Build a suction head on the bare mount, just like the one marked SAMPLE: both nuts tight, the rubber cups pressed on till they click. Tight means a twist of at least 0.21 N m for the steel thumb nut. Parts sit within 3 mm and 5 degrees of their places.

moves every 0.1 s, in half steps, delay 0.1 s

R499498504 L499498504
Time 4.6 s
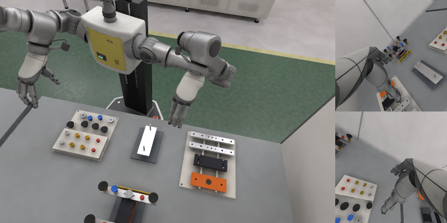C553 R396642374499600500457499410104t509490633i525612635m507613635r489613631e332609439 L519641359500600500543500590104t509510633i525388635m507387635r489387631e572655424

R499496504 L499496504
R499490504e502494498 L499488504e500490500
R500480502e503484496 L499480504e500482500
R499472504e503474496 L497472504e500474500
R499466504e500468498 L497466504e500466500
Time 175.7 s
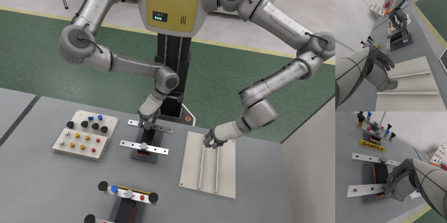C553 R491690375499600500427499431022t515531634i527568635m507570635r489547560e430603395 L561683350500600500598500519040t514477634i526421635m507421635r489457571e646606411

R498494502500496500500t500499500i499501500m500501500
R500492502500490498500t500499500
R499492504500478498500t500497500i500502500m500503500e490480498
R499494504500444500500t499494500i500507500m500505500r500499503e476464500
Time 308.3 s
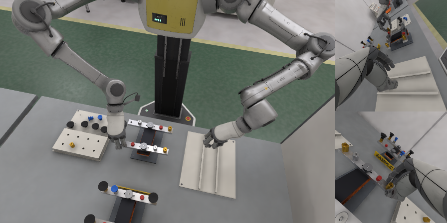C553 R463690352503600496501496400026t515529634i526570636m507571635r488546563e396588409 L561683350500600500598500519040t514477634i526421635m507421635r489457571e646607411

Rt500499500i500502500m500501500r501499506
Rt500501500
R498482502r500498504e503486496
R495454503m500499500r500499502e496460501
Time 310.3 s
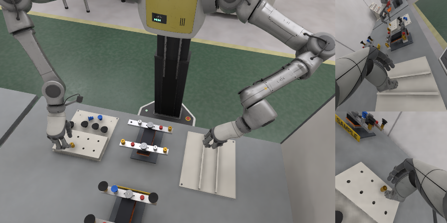C553 R403696354500600500497500400030t515527634i526574635m507574635r489543571e371585435 L560683350500600500598500519040t514477634i526421635m507421635r489457571e646607411

hold
hold
hold
R502500500
hold
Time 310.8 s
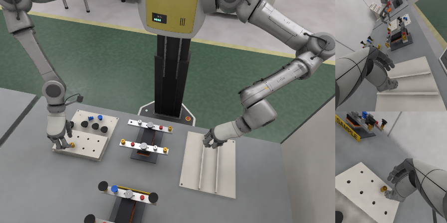C553 R404696354500600499497499400030t515527634i526574635m507574635r489543571e371585435 L560683350500600500598500518040t514477634i526421635m507421635r489457571e646607411

hold
hold
R500518502
R502538502
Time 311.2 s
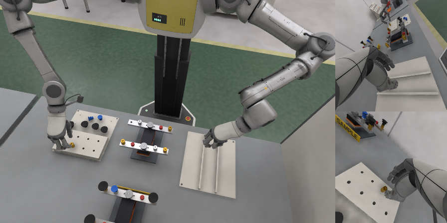C553 R404696354500600499497499400030t515527634i526574635m507574635r489543571e371585435 L560683350500600500598500518040t514477634i526421635m507421635r489457571e646607411

R502538502
R500526502
R499516504
R499508504
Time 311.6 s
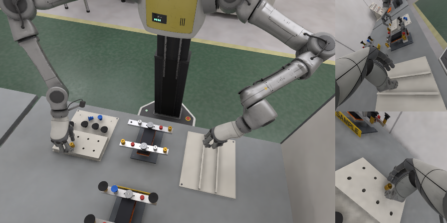C553 R404704354500600500497500400030t515527634i526574635m507574635r489543571e372593435 L560683350500600500598500519040t514477634i526421635m507421635r489457571e646607411

R500504502
R502502502
hold
hold
